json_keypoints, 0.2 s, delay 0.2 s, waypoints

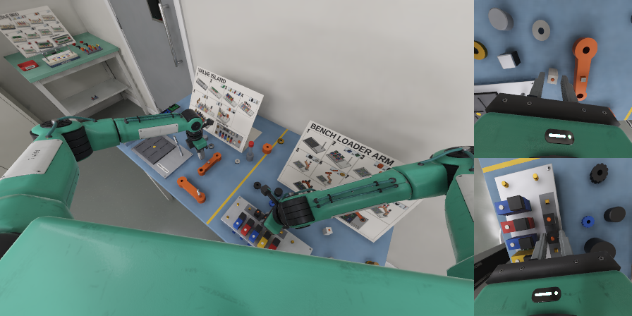R 340 -71 60, 16 27 -95, 86 -51 0, 25. L 620 260 41, -1 0 -100, -71 -70 1, 34. Base. Camera 129 10 715, 58 8 -81, 14 -99 0
{"right": {"points": [320.9, -103.3, 174.3, 320.5, -59.6, 60.3, 359.3, -82.4, 60.3]}, "left": {"points": [621.0, 260.1, 161.4, 601.1, 240.8, 41.6, 639.7, 278.5, 41.2]}, "base": [0.0, 0.0, 0.000]}

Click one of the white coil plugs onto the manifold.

{"right": {"points": [321.6, -101.2, 183.7, 320.6, -58.3, 69.3, 359.6, -80.7, 69.5]}, "left": {"points": [620.9, 260.5, 146.6, 609.7, 249.7, 26.7, 631.2, 270.6, 26.6]}, "base": [0.0, 0.1, 0.000]}
